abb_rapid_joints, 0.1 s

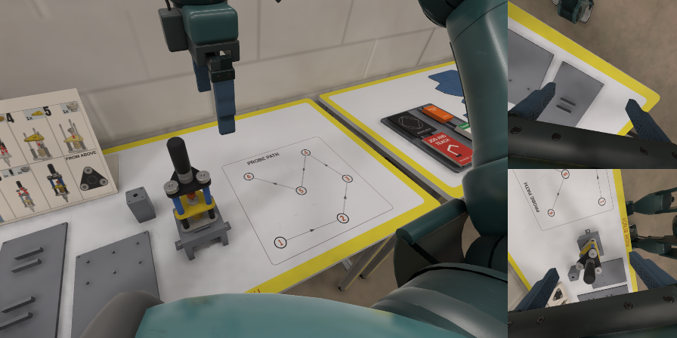R joints 117 34 -88 102 115 -101 -15, 401 -116 1182, 1 0 -100, -100 6 0, 110. L joints 93 96 -99 136 -94 86 -123, 278 360 967, 0 -1 -100, -29 96 -1, 110. Torso joints 426. Base. Head -26 46. Camera 102 -35 1356, 63 -30 -72, -43 -90 0
T_ROB_R: MoveAbsJ [116.6,34.3,-87.8,102.4,115.3,-101.3,-15.2], vmax, fine, tool0;
T_ROB_R: g_MoveTo 110.0;
T_ROB_L: MoveAbsJ [93.4,96.2,-99.5,136.1,-94.4,85.8,-123.0], vmax, fine, tool0;
T_ROB_L: g_MoveTo 110.0;
Set_torso [426.4];
Set_base [0.0,0.0,0.0];
Set_head [-25.8,45.7];

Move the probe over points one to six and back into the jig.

T_ROB_R: MoveAbsJ [116.7,38.5,-87.3,105.7,115.7,-102.3,-15.8], vmax, fine, tool0;
T_ROB_L: MoveAbsJ [93.5,96.2,-99.5,136.2,-94.4,85.9,-123.0], vmax, fine, tool0;
